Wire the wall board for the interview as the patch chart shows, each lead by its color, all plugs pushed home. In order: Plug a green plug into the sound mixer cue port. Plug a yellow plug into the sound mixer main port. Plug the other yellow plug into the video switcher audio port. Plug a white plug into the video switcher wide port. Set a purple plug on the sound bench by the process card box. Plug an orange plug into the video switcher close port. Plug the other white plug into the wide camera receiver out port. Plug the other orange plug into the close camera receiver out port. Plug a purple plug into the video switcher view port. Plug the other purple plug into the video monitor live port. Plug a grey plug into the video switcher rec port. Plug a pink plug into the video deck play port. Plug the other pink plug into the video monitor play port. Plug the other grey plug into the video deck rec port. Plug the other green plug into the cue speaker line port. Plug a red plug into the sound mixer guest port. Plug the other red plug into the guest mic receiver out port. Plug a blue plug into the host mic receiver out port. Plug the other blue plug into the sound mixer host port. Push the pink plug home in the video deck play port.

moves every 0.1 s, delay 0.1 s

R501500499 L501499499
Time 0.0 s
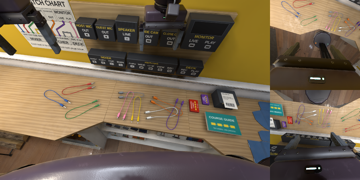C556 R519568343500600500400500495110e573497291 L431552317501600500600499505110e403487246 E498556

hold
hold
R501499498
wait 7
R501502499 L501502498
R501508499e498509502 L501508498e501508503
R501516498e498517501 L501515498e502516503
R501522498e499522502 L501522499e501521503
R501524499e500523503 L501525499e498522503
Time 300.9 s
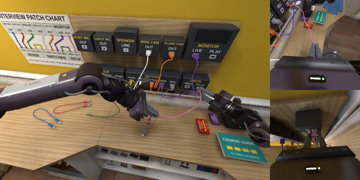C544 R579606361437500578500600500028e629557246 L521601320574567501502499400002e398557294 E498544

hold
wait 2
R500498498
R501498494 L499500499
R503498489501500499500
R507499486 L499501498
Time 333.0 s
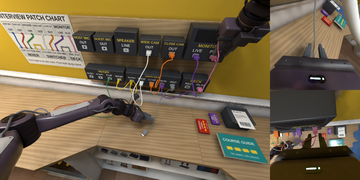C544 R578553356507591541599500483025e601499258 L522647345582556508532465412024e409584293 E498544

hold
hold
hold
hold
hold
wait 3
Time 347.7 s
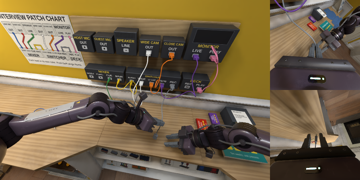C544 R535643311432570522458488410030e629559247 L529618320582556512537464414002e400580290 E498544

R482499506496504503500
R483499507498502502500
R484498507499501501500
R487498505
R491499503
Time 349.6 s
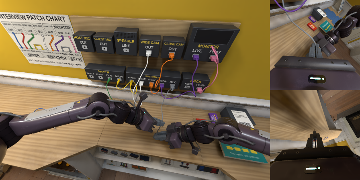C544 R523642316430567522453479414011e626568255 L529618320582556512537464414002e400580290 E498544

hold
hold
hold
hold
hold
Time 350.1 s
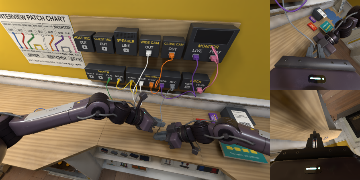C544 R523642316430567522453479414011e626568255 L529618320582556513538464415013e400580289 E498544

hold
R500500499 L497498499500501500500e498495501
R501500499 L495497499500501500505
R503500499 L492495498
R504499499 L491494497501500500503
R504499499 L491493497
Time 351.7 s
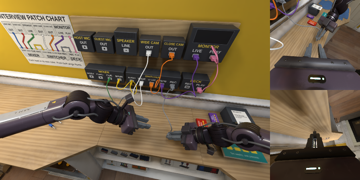C544 R541642317432567529454492412011e629557246 L512615318580559511519494402020e387572281 E498544

R520497500506499498500 L483501496513509504500
R520497501506499498500 L483501497512509504504
R519497501506499498500 L483502498512509503500
R517496501507499497500 L484503499512509503500e492492491
R515495502508499497500 L484504498512510504500
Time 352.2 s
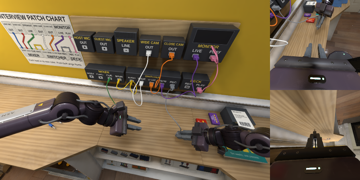C544 R552640318434566536455504411011e629549241 L503617317578562513501519402020e382569275 E498544

R511494504510499497500e499495493 L484503499512510504505
R508493505512499496500 L485504500512510503506
R506491506512499495500 L485503501512511503506
R506492506512498495500 L485503501512511504497
R506493506512498496500 L485504501512510504500
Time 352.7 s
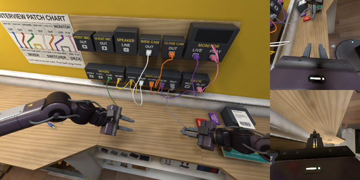C544 R558636321438562548459526413011e629543237 L494618317576564512480540411026e378565271 E498544

R506493506512499496500 L484505501512510503500
R506492506512499496500 L484505500512511503507
R506491506513498496500 L484504500512511504500e496493494
R506491506513498496500 L484504501512510504500
R506492505512499496500 L484504501512510503500
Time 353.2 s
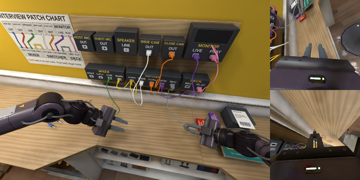C544 R561632325440554559465549420011e628541235 L486621318573567512460557428023e375563266 E498544

R506492505512499495500 L484504500512511503500
R506492505512498495500 L484504500512511504504
R507492505512498496500 L485504501512510504500
R507491505513498496500 L485504502512510504500
R507491505513499496500 L485504502512511504500
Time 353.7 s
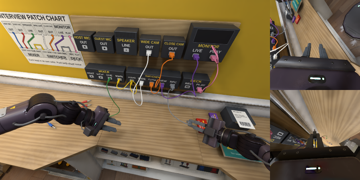C544 R565628328442544569472569433011e628540235 L478624319571569513443567453027e373561261 E498544

R506491505512499496500 L485503502512511503500
R504490506511498496500 L485503502512511503500
R502491507511498496500 L487504502511511504500
R500491509511499496500 L489504503511511504500
R499491511510499497500 L491503504511512503500
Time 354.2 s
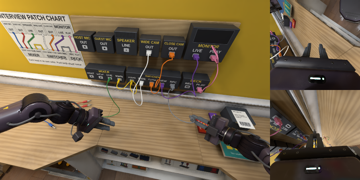C544 R568624332443532576480584449011e629542236 L470626321569571514431570482027e371560258 E498544

R499491512510499497500 L491502504511512503500
R499491511510499497500 L491502504511512504500
R499490510509499497500 L491502503511512504500
R498490510509499496500 L492502503511512504500
R498491510510499496500 L491503504511512504500
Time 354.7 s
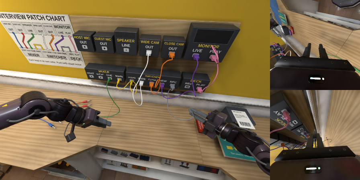C544 R567619339443522579486593465011e629546238 L465628323567573513426566513027e371559257 E498544

R499491511510499497500 L491503504511512504500
R499491510510499497500 L491503503511512504500
R499491509510499497500 L491502503511512504505
R498491509510498497500 L491502503511512503500e500495501
R499491509510499496500 L491502503511512503500
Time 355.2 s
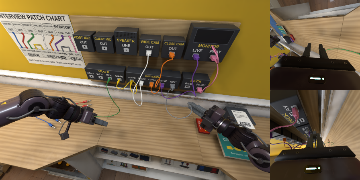C544 R567614345442510581493598483011e629551241 L461629325564575513428554544027e371559258 E498544

R499491509509499496500 L491502504511512504500
R499490510509499497500 L491502504511512504500
R499491510507499498500 L492502503511512504500
R499492511505499498500 L492502503511513504500
R499492510 L493501502510513503500
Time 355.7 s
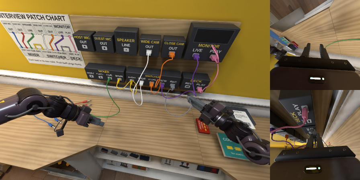C544 R566610351441501581499600498011e629556244 L456630328562577515438537569032e371557257 E498544

R500492510 L494501502510512503503
R500492510501500500500 L494502502510512504500
R499493509 L494502502510512504500
R499494507 L496501502508510503500
R499496505 L496500502505507502496
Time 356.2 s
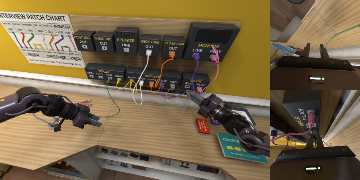C544 R566606357440499580500600501011e629558246 L453632329560579515455518587035e371557258 E498544

R500498502 L498499500503503501500
R500499500 L499499499
L499499499500500500500
L500500499500500500505
L500500499
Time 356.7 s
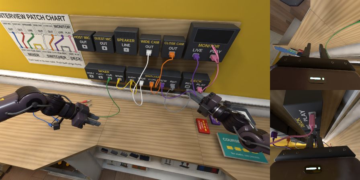C544 R566605358440499580500600501011e629558246 L452632330560579515459514590029e371556258 E498544

hold
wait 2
R500499500
R500499502
R501499503
R501499503
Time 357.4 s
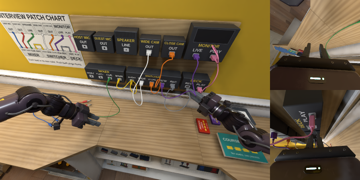C544 R566605359440499580500600501011e629559247 L452632330560579515459514590030e371556258 E498544

R501499502
R500499502499501499500
R500499502
R500499503
hold
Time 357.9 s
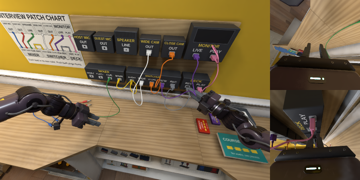C544 R567605361441501581500600500011e629559247 L452632330560579515459514590030e371556258 E498544

R500499501
R501499501
R501499502
hold
R500499502
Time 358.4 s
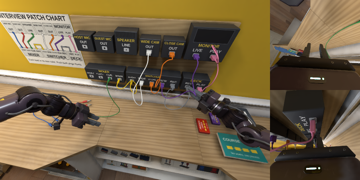C544 R567605362441501581500600500011e629560248 L452632330560579515459514590030e371557258 E498544

hold
R500499499500500500500
hold
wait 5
R500499500
R500499501
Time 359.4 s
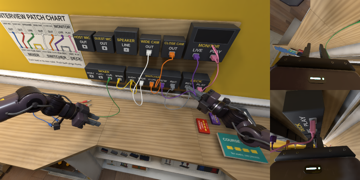C544 R567605362441501580500600499011e629560248 L452632330560579515459514590030e371556258 E498544

R501499502
R501499503
R501499504
R501499504
R501499505
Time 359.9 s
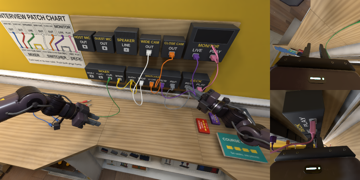C544 R567605363440501580500600499011e629560249 L452632330560579515459514590030e371557259 E498544

hold
R501499505
R501499506
R501499506
R501499506
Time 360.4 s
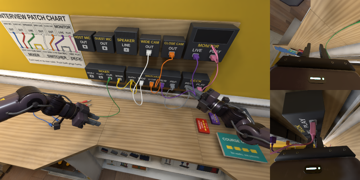C544 R567605364440501580500600499011e629561249 L452632331560579515459514590030e371557259 E498544

R501499505
R501499506
hold
R501499507
R501499508
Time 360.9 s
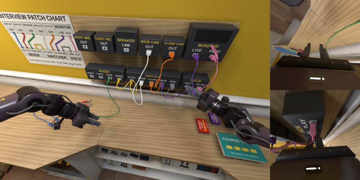C544 R567605365440501580500600499011e628561250 L452632331560579515459514590030e371557259 E498544

hold
R500500501500500500500
R500500501500501500500
hold
hold
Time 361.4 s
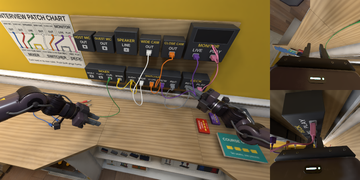C544 R567605364440500580500600500011e629561249 L452632331560579515459514590030e371557259 E498544

hold
hold
R500499500500501500500
R500499499
R499499497
R499499496
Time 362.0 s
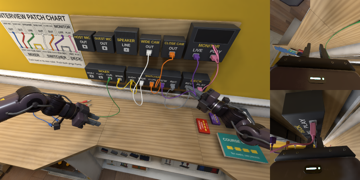C544 R567605364441500581500600500011e629561248 L452632330560579515459514590030e371557258 E498544

hold
hold
R499498498500500500500
hold
hold
hold
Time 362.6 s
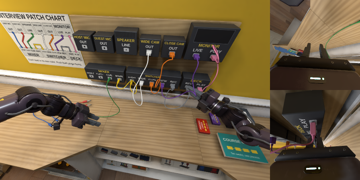C544 R567605363441501581500600499011e629560248 L452632330560579515458514590030e371556258 E498544

R500498497501500500514
R500498497501500500511
hold
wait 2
R500500498
hold
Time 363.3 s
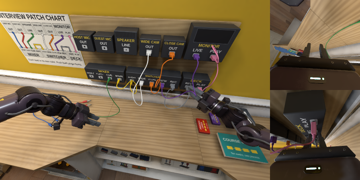C544 R567605363441500581500600500022e629560248 L452632330560579515459514590030e371556258 E498544

hold
hold
hold
R502499494
R505499490
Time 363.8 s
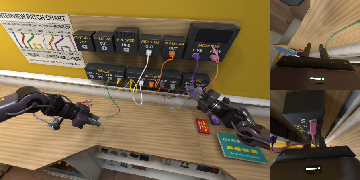C544 R567605363441500581500600500022e629560248 L452632330560579515459514590030e371556258 E498544

R508500486
R509499483500499500500
R509500482
R507501481501499498500
R501503472502496495500
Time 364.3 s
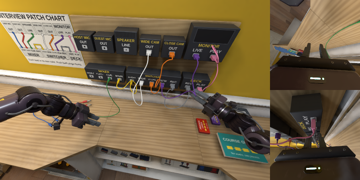C544 R572605356441501581501600500022e629555244 L452632330560579515459514590030e371556258 E498544

R496506464503493492504
R490509462504492490500
R485510465505492488500
R482511466505491488500
R482512468504491488505
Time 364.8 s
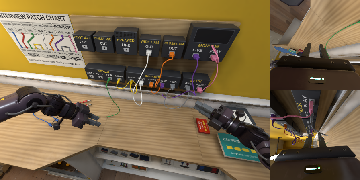C544 R569609339433506574516598507022e629547239 L452632330560579515459514590030e371557258 E498544

R481512471504491488500
R480511474504491489500
R480510481504491489500
R480510488504491488500
R479510493505491488503
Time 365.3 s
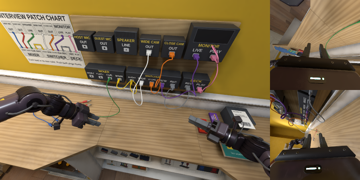C544 R558616324424517563535592519027e629542238 L452632330560579515459514590030e371557258 E498544

R478510494505491488500
R478509495504491488496
R479509495504492488500
R479509494504492488500
R479509495504492488507
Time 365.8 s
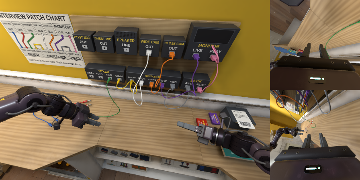C544 R547622321419529551551579534030e629544240 L452632330560579515459514590030e371557258 E498544

R479509495504491488500
R480510495504491488500
R480510496504492488500
R479509496504492488500
R480509495504491488504
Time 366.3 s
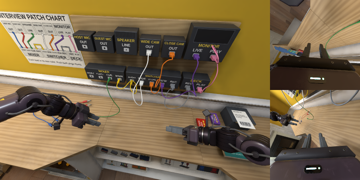C544 R535627319420544541560563549027e629550243 L452632330560579515459514590030e371556258 E498544

R480509496504491488500
R479509499504492488497
R478507502504492488500
R479506505504492488500
R480506508504491488500
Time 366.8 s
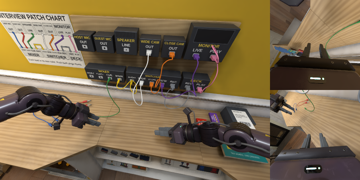C544 R523633319426559533563544563028e628563250 L452632330560579515459514590030e371556258 E498544

R480507508504491488500
R480507508505492488500e484526531
R480507508505492489500
R481506509504492488504
R481506508504492488500
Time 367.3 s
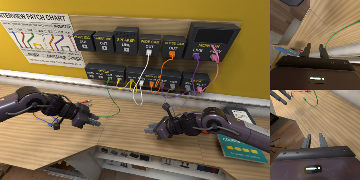C544 R512637323436571527559524577028e620579265 L452632330560579515459514590030e371556258 E498544

R481505508504491488500
R481506508504491488500
R482505508504492489500
R486504506503494491500
R491503504503496493500
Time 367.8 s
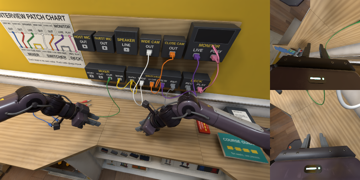C544 R502640328449583524549505587032e606586283 L452632330560579515459514590030e372556258 E498544

R496501501
R499500500500499499503
R501500499
hold
hold
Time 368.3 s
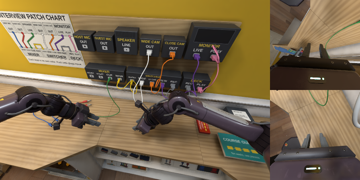C544 R499641330453585524546500589032e601587287 L452632330560579515459514590030e372556258 E498544

R500499499501500500503
R501499499501500500495
hold
hold
hold
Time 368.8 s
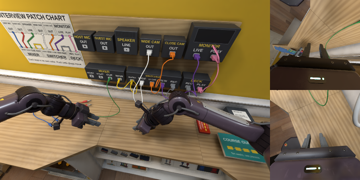C544 R499641330454585524546500589030e601587287 L452632330560579515459514590030e372556258 E498544

hold
hold
R502500500
hold
R501500499
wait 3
B501506500
B502517500
